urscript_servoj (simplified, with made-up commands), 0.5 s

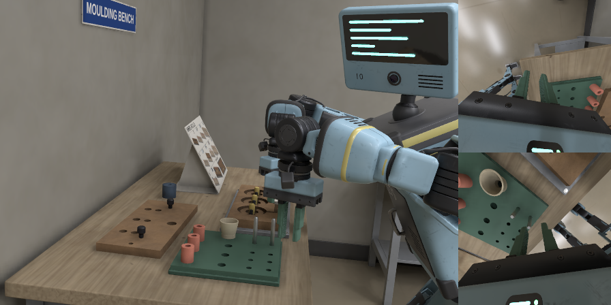R joints 131 10 -96 95 -76 87 -54, 451 20 136, 1 -1 -100, -68 -73 0, 28. L joints 152 74 -113 112 -77 97 -78, 428 402 171, 0 0 -100, 91 -42 0, 21. Torso joints 407. Base. Camera 489 1351 519, 8 -98 -19, -99 -9 6
right: servoj([2.2949, 0.1721, -1.6675, 1.6513, -1.3271, 1.5121, -0.9378])
right: rq_move(191)
left: servoj([2.6524, 1.2839, -1.9683, 1.9556, -1.3407, 1.6914, -1.3533])
left: rq_move(205)
set_torso([0.407])
set_base([0.000, 0.000, 0.0000])

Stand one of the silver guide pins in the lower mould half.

right: servoj([2.2591, 0.1081, -1.7020, 1.6018, -1.3565, 1.4592, -0.9287])
left: servoj([2.6509, 1.2850, -1.9693, 1.9557, -1.3412, 1.6894, -1.3543])
